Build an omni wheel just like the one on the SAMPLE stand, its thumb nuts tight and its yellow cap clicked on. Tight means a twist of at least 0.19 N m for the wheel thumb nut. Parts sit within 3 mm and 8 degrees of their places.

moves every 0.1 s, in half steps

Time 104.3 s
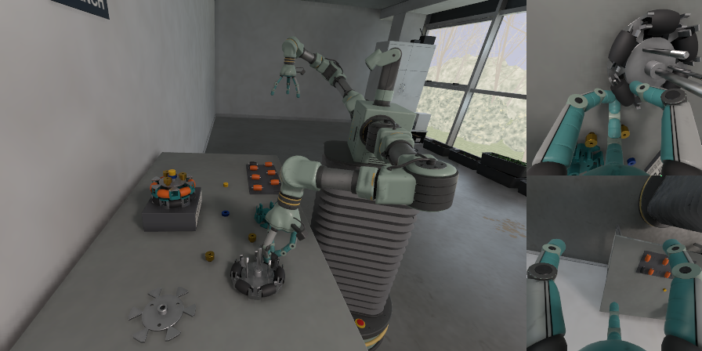C524 R533536617500600500479500402142t500418647i571541647m429541647e597504632 L513620385484598488442481421015t500533646i505497643m493497646e585550363

L503512501
L503512501
hold
L501502502
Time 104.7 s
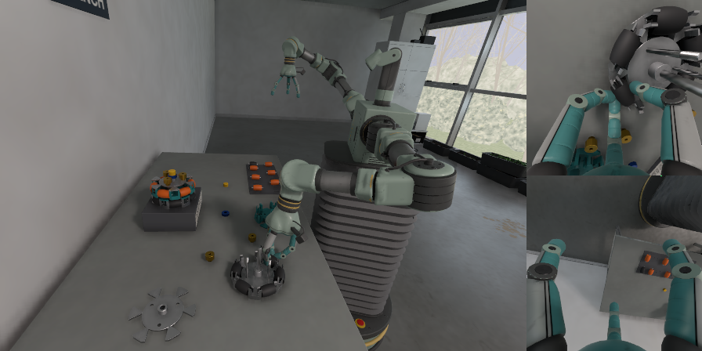C524 R533536617500600500479500402142t500418647i571541647m429541647e597504632 L513622385484598488442481421015t500533646i505497643m493497646e585551363

Li495507496m507508495
hold
hold
Lt500493498i497504497m504504497
Lt500499500i499500500m500501500
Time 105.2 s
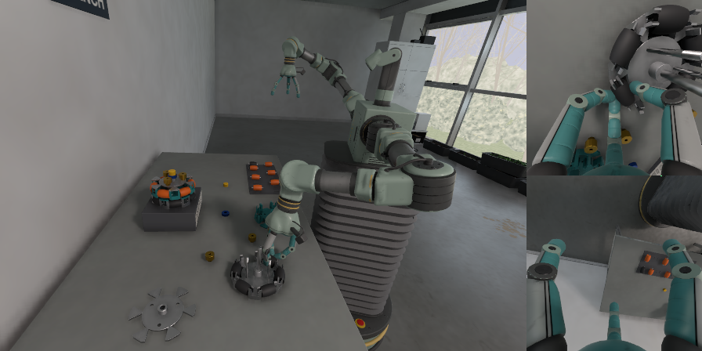C524 R533536617500600500479500402142t500418647i571541647m429541647e597504632 L513622385484598488442481421016t500534646i505497643m493496646e585551363

Lt500501500i501499500m499499500
Lt500502500i502499500m497499500
Lt500503500i503498500m497498500
Lt500507500i511495501m490495500
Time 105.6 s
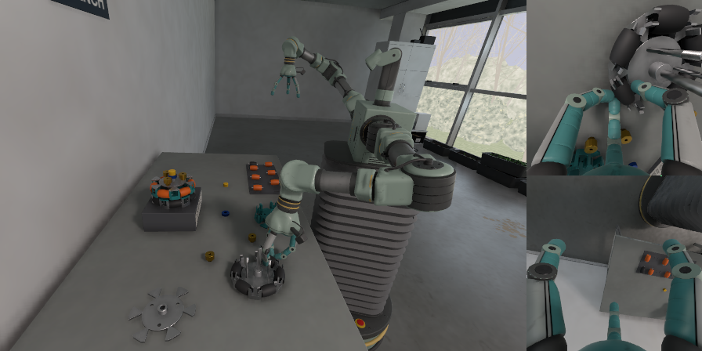C524 R533536617500600500479500402142t500418647i571541647m429541647e597504632 L513622385484598488442481421021t500536647i507495643m491495646e585551363

Lt500514500i524487503m477486501
Lt500510500i523487503m478487501
Lt500503500i517490502
Lt500497500i509495501
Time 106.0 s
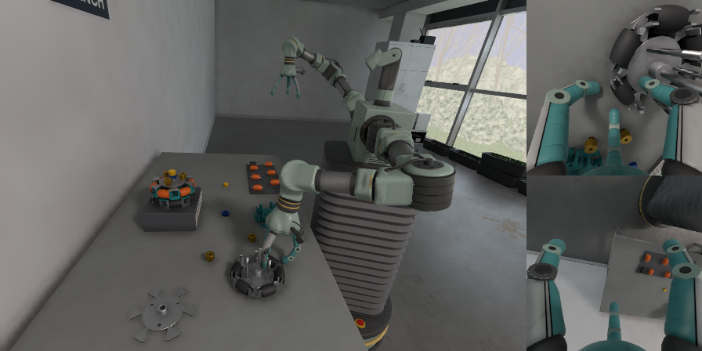C524 R533536617500600500479500402142t500418647i571541647m429541647e597504632 L513622385484598488442481421062t500548647i529483646m469483647e585551363

Lt500494500
Lt500493499
Lt500495500
hold
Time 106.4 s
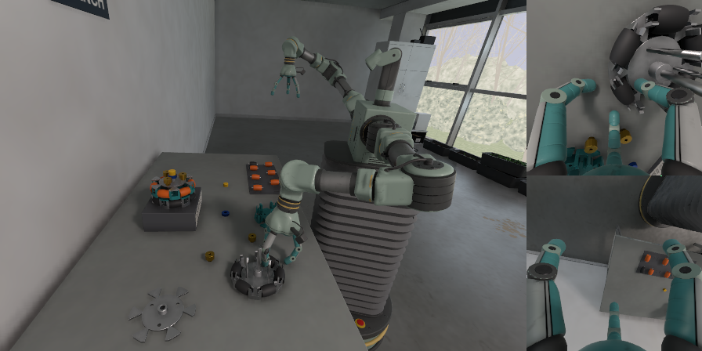C524 R533536617500600500479500402142t500418647i571541647m429541647e597504632 L513622385484598488442481421061t500540647i533481647m467481647e585551363

hold
hold
L503462501
L503426501
L503396501
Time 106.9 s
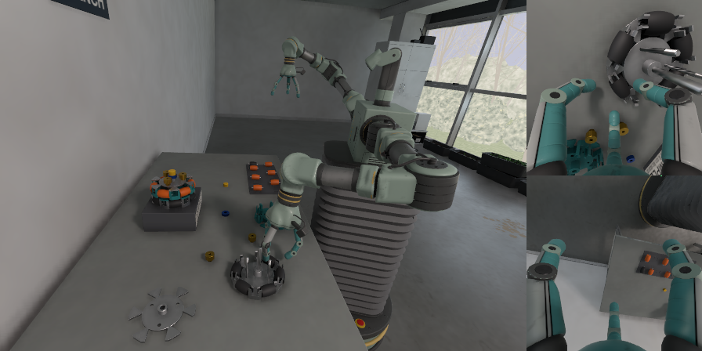C524 R533536617500600500479500402142t500418647i571541647m429541647e597504632 L513615385484598488442481421061t500539647i533481647m467481647e586550363

L502396504
L500418518499506498500
L496444539498514496500
L491468579497532493500
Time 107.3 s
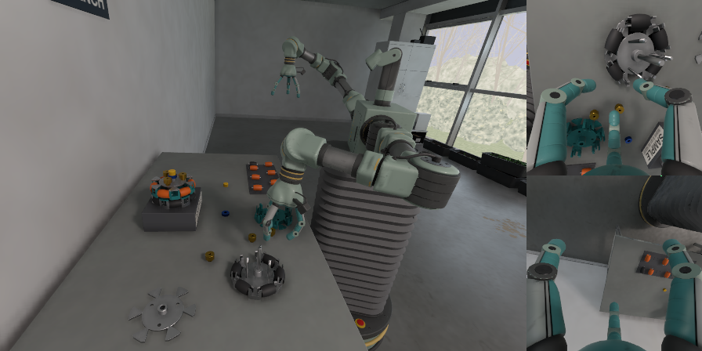C524 R533536617500600500479500402142t500418647i571541647m429541647e597504632 L512602389485598488438481424061t500539647i533481647m467481647e585549363

L487480617494546492500
L484490645493558490500e392496534
Re496498500 L483496656495562489500e377492545
L483500661495564489500e372490556
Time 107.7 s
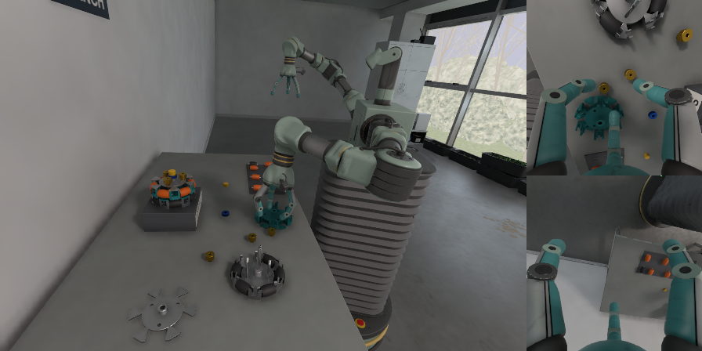C524 R533536617500600500479500402142t500418647i571541647m429541647e597504633 L509601413487599490415483449061t500539647i533481647m467481647e569549368

L483502661495564489500e367490570
L484502658496564491500
L484504658498564490500
L484506658498564490500
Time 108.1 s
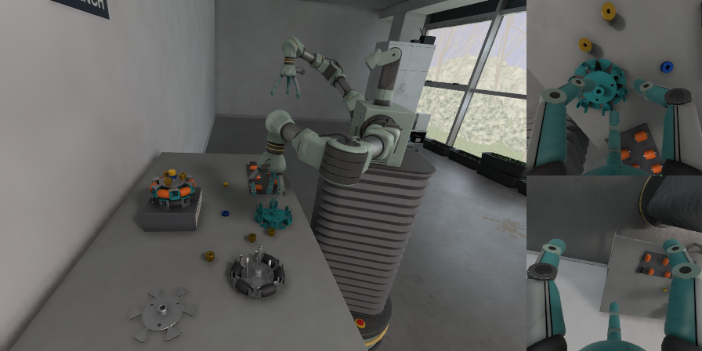C524 R533536617500600500479500402142t500418647i571541647m429541647e597504633 L506602440489599491402488486061t500539647i533481647m467481647e546547380

L482508659498564490500
L484508658498564490500
L484508658500564491500
L483510656500564491500
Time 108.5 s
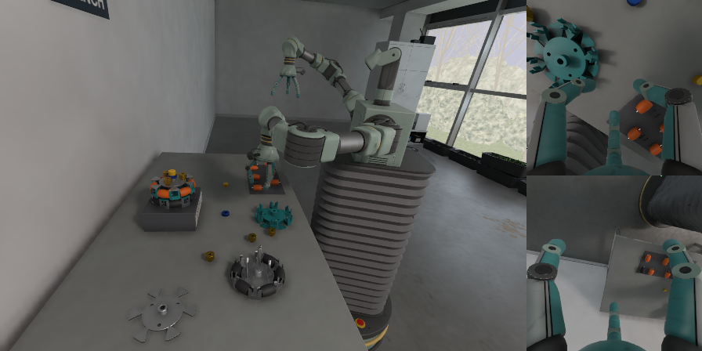C524 R533536618500600500479500402142t500418647i571541647m429541647e597504633 L503604468492599493403494524061t500539647i533481647m467481647e527546401

L483510656501564493500
L483512656499564494500
L483512656501564493500
L483512656502564495500
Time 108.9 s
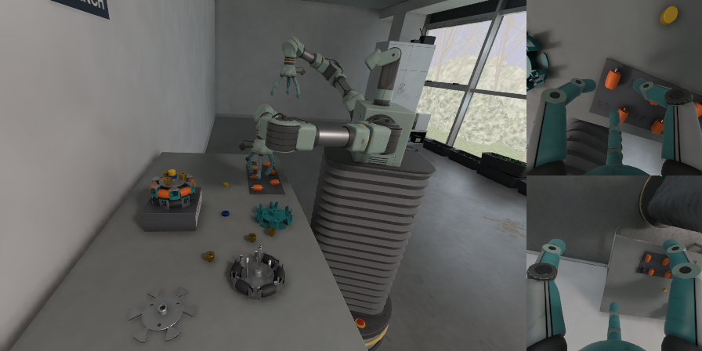C524 R533536618500600500479500402142t500418647i571541647m429541647e597504633 L500606495495600495419499559061t500539647i533481647m467481647e515546426

L483512656502562495500
L483514656502562495500
L482514654502564495500
L482516654503564496500
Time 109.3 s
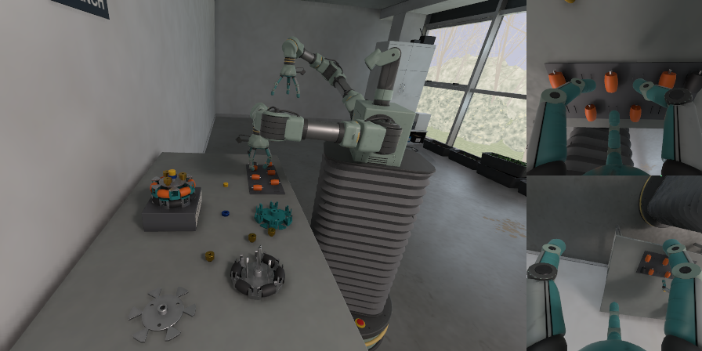C524 R533537618500600500479500402142t500418647i571541647m429541647e597504633 L497609523498600497446502584061t500539647i533481647m467481647e511546452

L483516652503564496500
L483516645505560496500
L486514633505556496500
L489512603504544498500
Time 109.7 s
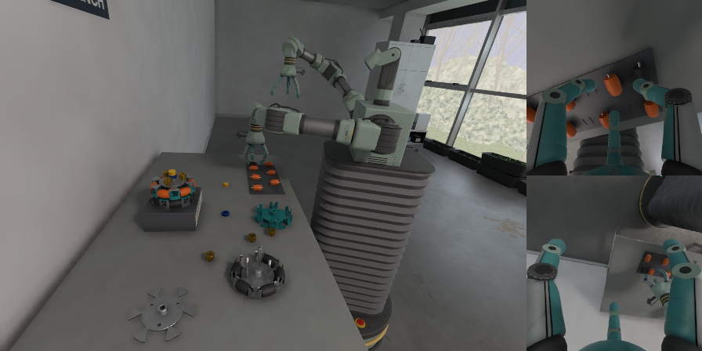C524 R533537618500600500479500402142t500418647i571541647m429541647e597504633 L494612548500600498479502598061t500539647i533481647m467481647e515546479

L492508572504530500500
L497504535503516501500
L499500512
hold
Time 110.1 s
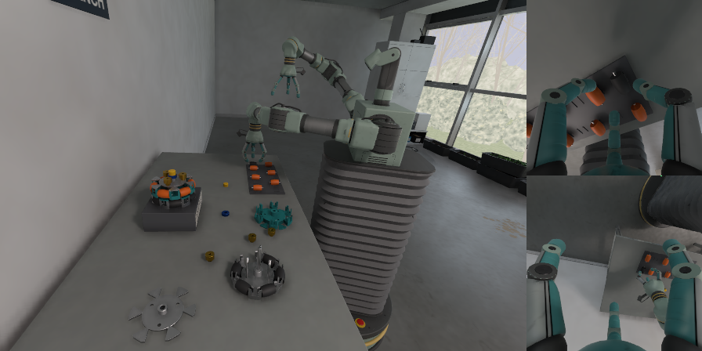C524 R533536618500600500479500402142t500418647i571541647m429541647e597504633 L493613555500600499490501599061t500539647i533481647m467481647e519547490

hold
hold
hold
hold
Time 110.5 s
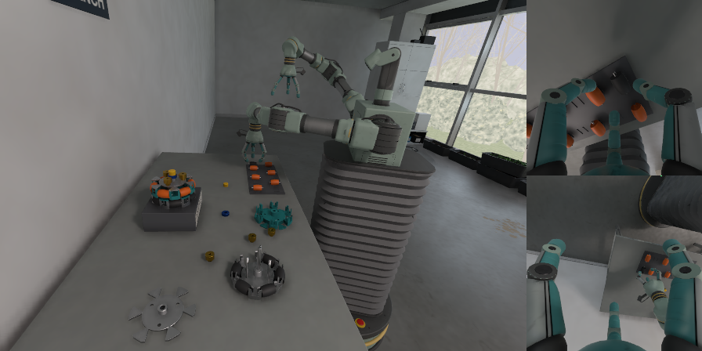C524 R533536618500600500479500402142t500418647i571541647m429541647e597504633 L493613555500600500489500599061t500539647i533481647m467481647e519548490

hold
L501498493
hold
hold
hold
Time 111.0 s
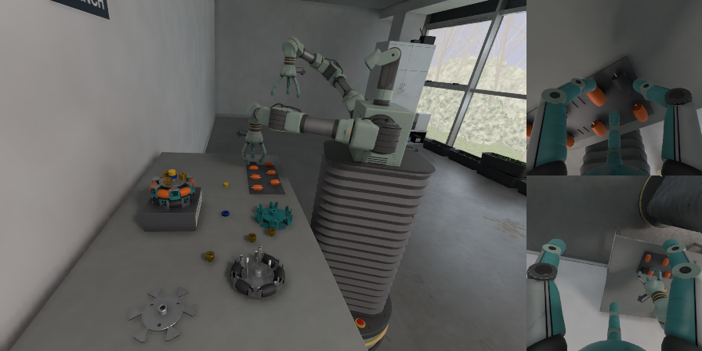C524 R533536618500600500479500402142t500418647i571541647m429541647e597504633 L493614555500600500489500599061t500539647i533481647m467481647e519548489

L504496498
hold
L505504497
L507520497
L509534496
L507540497
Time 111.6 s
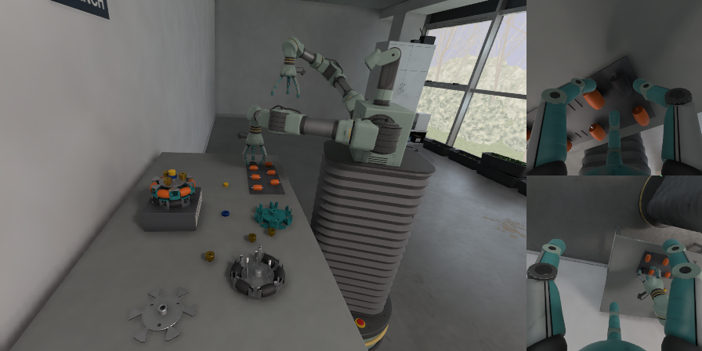C524 R533536618500600500479500402142t500418647i571541647m429541647e597504633 L494617555500600500489500599061t500539647i533481647m467481647e519549489

L505532497
L504520498
hold
hold
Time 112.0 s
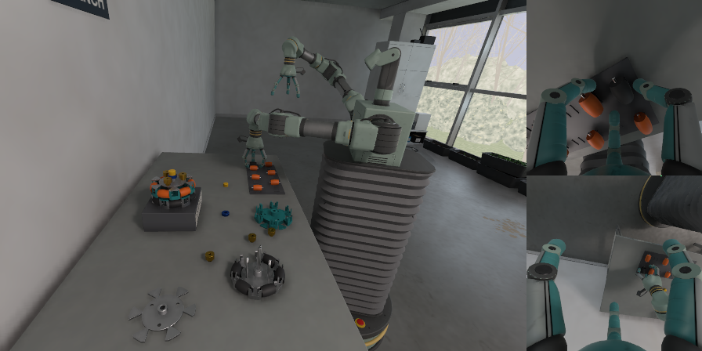C524 R533536618500600500479500402142t500418647i571541647m429541647e597504633 L494621555500600500489500599061t500539647i533481647m467481647e519552490

hold
Lt500495500i496502500m505502500
Li495503500m505503500
Lt500494500m505503500
Lt500494500i495503500m505503500
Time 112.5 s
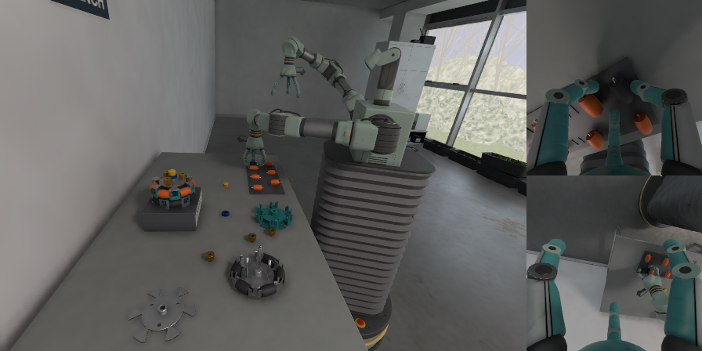C524 R533536618500600500479500402142t500418647i571541647m429541647e597504633 L494621555500600500489500599051t500534647i529483647m472484647e519552490

Lt500499500i495503500m505503500
Li495503500m505503500
Li495503500m505503500
Li495503500m505503500
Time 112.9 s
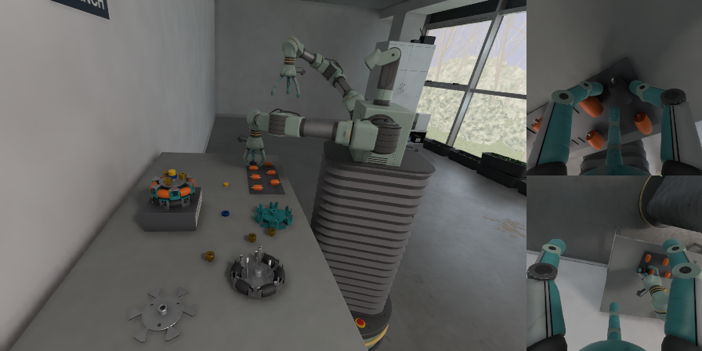C524 R533536618500600500479500402142t500418647i571541647m429541647e597504633 L494621555500600500489500599042t500534647i523487647m477487647e519552490

Li495503500m505503500
Li495503500m505503500
Li495503500m506503500
Li495503500m506503500
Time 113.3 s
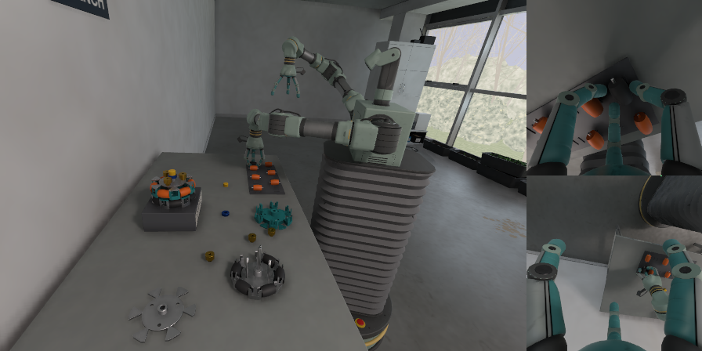C524 R533536618500600500479500402142t500418647i571541647m429541647e597504633 L494621555500600500489500599033t500534647i517490647m483490647e519552490

Li495503500m506503500
Li495503500m506503500
Li495503500m506504500
Li495503499m504503499
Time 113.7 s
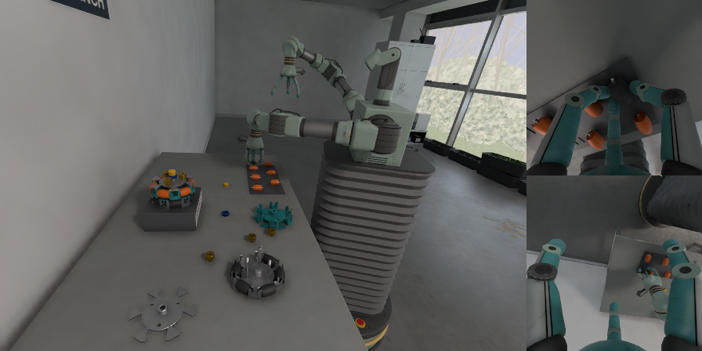C524 R533536618500600500479500402142t500418647i571541647m429541647e597504633 L494621555500600500489500599024t500534647i512493647m490494648e519552490

Lt500497499i497502498m504502498
Lt500492498i493504496m508505495
Lt500487496i489506493m512507492
Lt500487496i489507493m512508492
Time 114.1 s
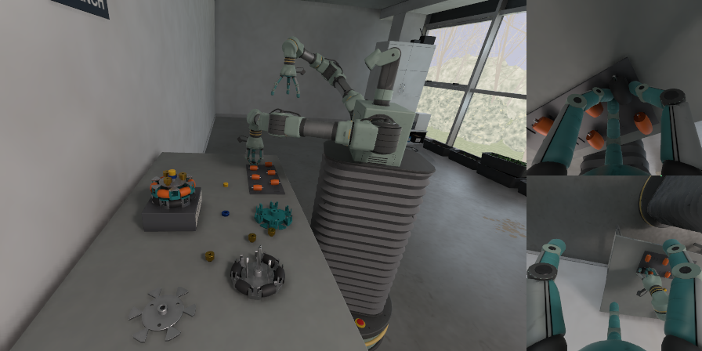C524 R533536618500600500479500402142t500418647i571541647m429541647e597504633 L494621555500600500489500599017t500532646i508495645m494495645e519552490

Li491507494m509508493
Lm508508494
Li492507495
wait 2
L502476495
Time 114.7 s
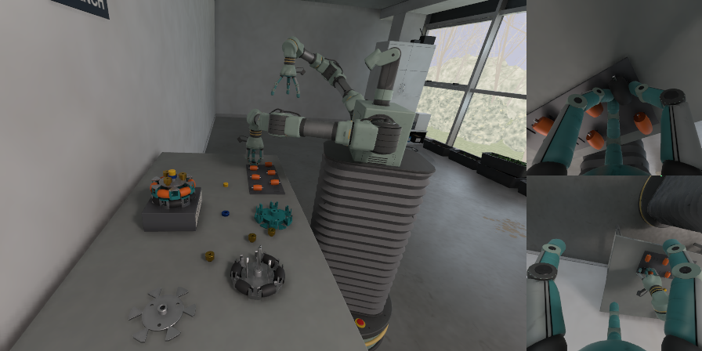C524 R533536618500600500479500402142t500418647i571541647m429541647e597504633 L494621555500600500489500599016t500532646i507495644m494495645e519552490

L501456488502494499500t500488496m507509495
L502440462502480499500
L502438430499462498500e475472432
L502444393496440497500
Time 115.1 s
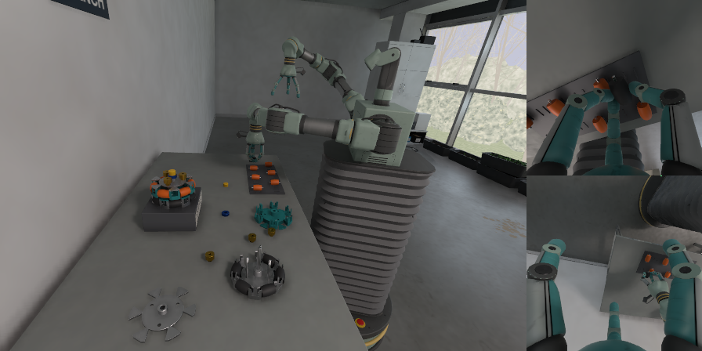C524 R533537618500600500479500402142t500418647i571541647m429541647e597504633 L494612548501600500476500597016t500532646i507495644m494495645e516547483

L500452369496424495500
L500460352496414495500i493508495
L501466347496412495500
L502472346493410494500
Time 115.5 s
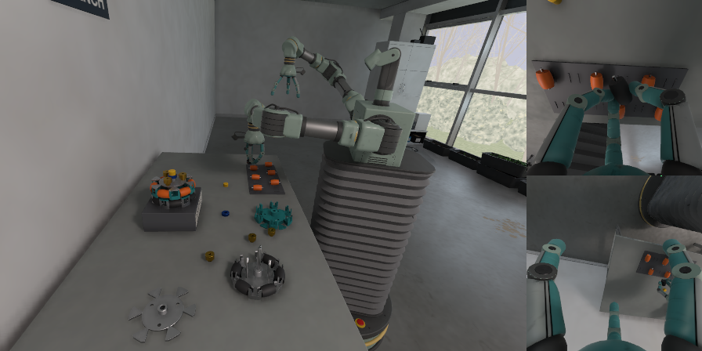C524 R533536618500600500479500402142t500418647i571541647m429541647e597504632 L494606523503600499432503574016t500532646i507495645m494495645e512545459

L502478346493410494500
L501482344491410495500e511506369
L503484344491410495500e520508369
L503488344489410496500t500487496i494508495m506509495e528512372
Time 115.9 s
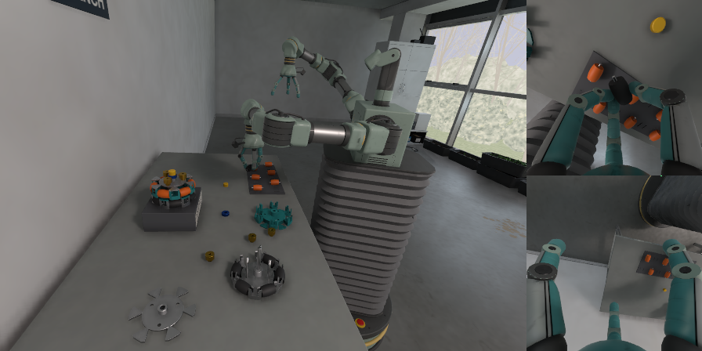C524 R533537618500600500479500402142t500418647i571541647m429541647e597504632 L494603497507600497404508528016t500532646i507495645m494495645e513545435

L501488344489410496500
L501490344488410497500
L501494344488410497500
L503498344486410498500
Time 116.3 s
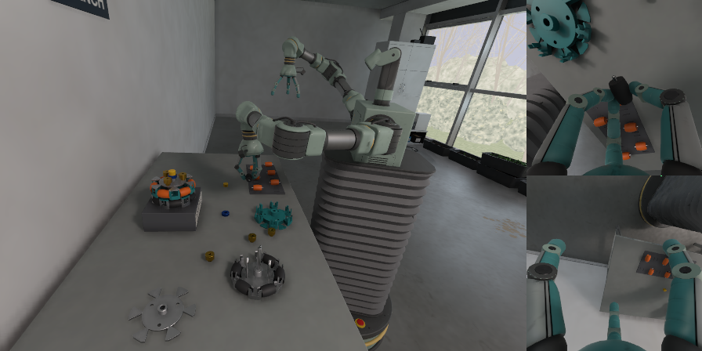C524 R533536618500600500479500402142t500418647i571541647m429541647e597504633 L494602470511599495404509474016t500532646i507496645m494496645e520546414

L501500344487410500500
L501502344485410501500
L501504344485410501500
L502508346484412499500
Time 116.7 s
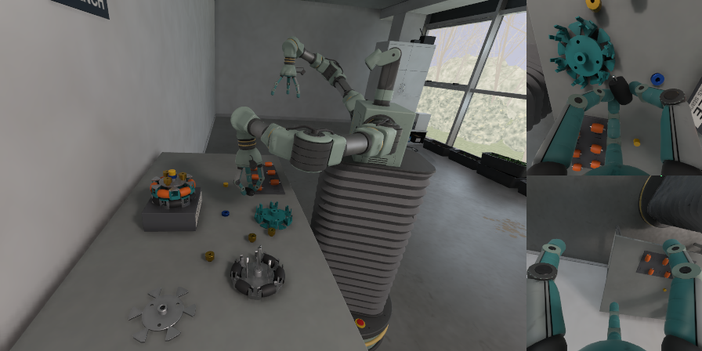C524 R533536617500600500479500402142t500418647i571541647m429541647e597504633 L494602443514599494431505427016t500532646i507496645m494496645e531547396

L502510346482412500500m505509495
L503514348482412500500
L501518349481412502500
L501524349481412502500
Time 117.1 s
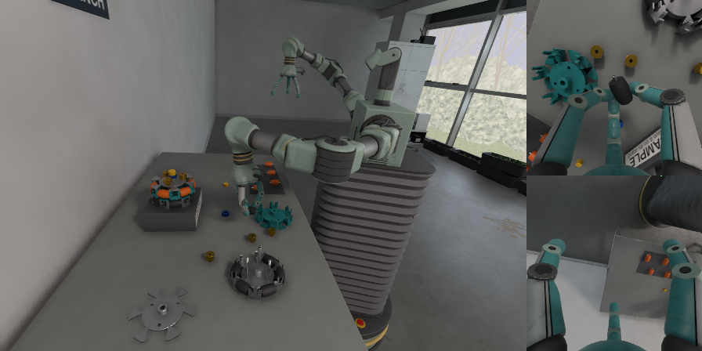C524 R533536617500600500479500402142t500418647i571541647m429541647e597504633 L494605417518598492478496403016t500532647i507496644m494496645e542548384

L502530351479414503500i495508496m504509496
L504534359481420502500
L504538372481428502500
L502534402486444502500
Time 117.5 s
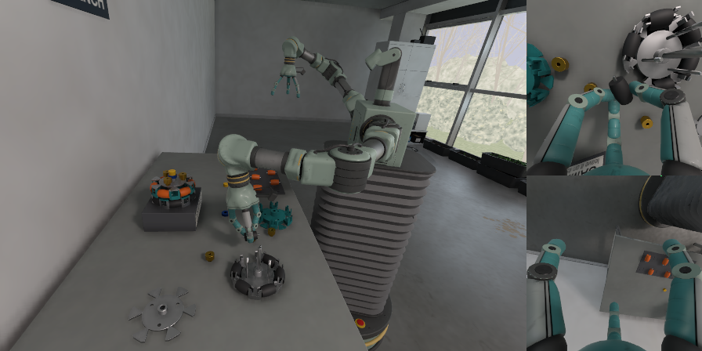C524 R533536617500600500479500402142t500418647i571541647m429541647e597504633 L494612393521597491525486404016t500532647i507496645m493496645e549551378

L501528431488460503500
L503516463492478502500
hold
L503498496
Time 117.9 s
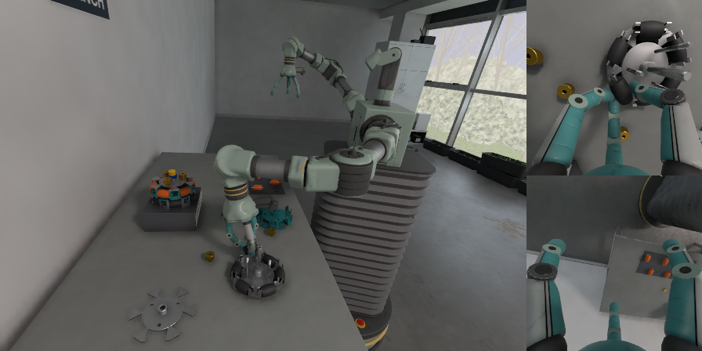C524 R533536617500600500479500402142t500418647i571541647m429541647e597504633 L494615386521597490538482409016t500532647i507496645m493496645e550553378

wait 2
Lt500486495i496508496
hold
L502498504
L501498506
hold
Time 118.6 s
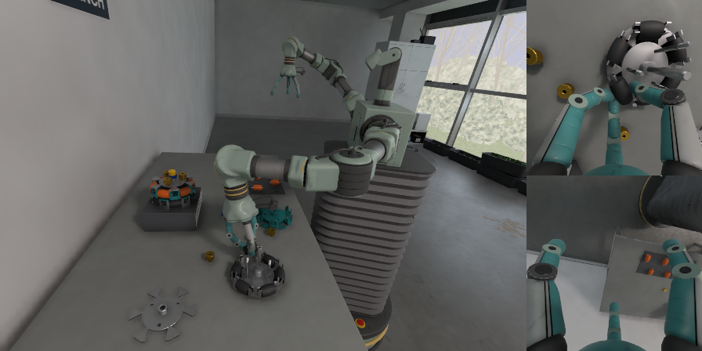C524 R533536617500600500479500402142t500418647i571541647m429541647e597504633 L494615386521597489537482409016t500532646i507496645m493496645e550553378

L502496504
hold
hold
L503496501502498499500
L502496499502494495500i497509496m504508496
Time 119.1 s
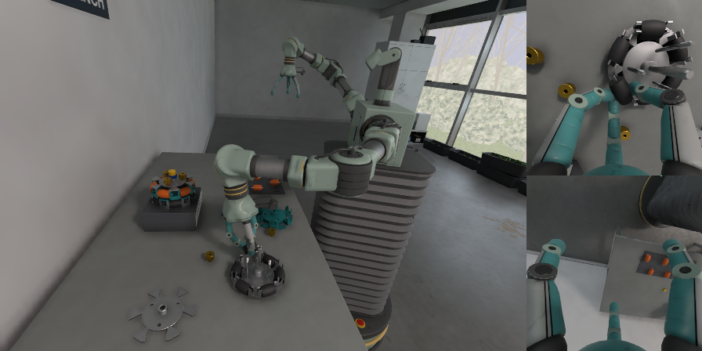C524 R533536617500600500479500402142t500418647i571541647m429541647e597504633 L494615387522597490538482409016t500532646i507496645m493496645e550553378

L499496498501490493500
L497498499499488489500
L497498499500490491500
L500502500
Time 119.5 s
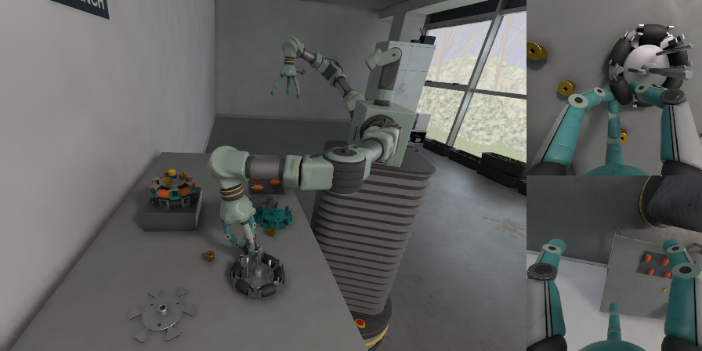C524 R533536617500600500479500402142t500418647i571541647m429541647e597504633 L493615386527596492542480411016t500532646i507496645m493496645e547553380

L502506499501498497500
L503508501
L503508501497500504500
L503506501494500512500
